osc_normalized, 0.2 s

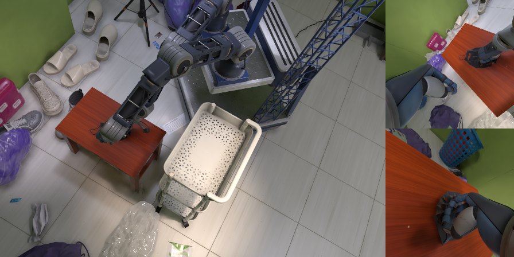R 722 242 352, 0 0 -100, 100 6 0, 0, tips 15 29 90, 19 39 90, 5 37 54, -8 36 48. L 790 362 571, -21 22 -95, -66 69 30, 0, tips 9 -36 104, 14 -42 105, 5 -37 56, -8 -35 50. Camera 794 878 1842, -25 -35 -90, -95 28 16

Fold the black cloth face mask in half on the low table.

[-0.015, 0.003, 0.040, -0.002, -0.010, 0.110, 0.99, 0.000, 0.000, 0.000, 0.000, 0.000, 0.000, 0.000, 0.000, 0.000, 0.000, 0.000, 0.000, 0.000, 0.000, 0.000, 0.000, 0.000, 0.000, 1.00, 0.000, 0.000, 0.000, 0.000, 0.000, 0.000, 0.000, 0.000, 0.000, 0.000, 0.000, 0.000]
